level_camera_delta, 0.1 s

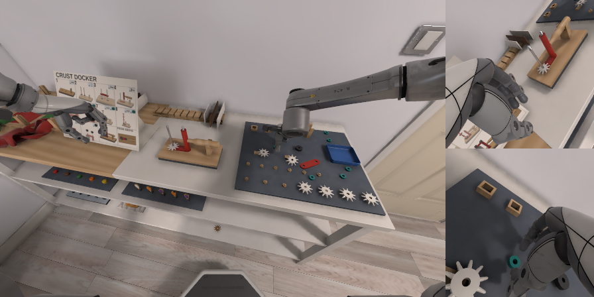R 244 506 510, 0 100 0, 29 0 96, 17, tips 16 27 122, 18 74 123, 7 47 80, -11 43 71. L -404 328 376, 0 100 0, -63 0 -78, 30, tips 15 -28 135, 26 -74 136, 7 -74 135, -11 -44 71. Base. Head 0 46. Camera 532, 0 72 70, 100 0 0

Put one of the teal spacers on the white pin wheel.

R499505500500500500501t500500500i500500500m500500500r500500499 L500500500500500500499t500500500r500500500 B500500500 E500500
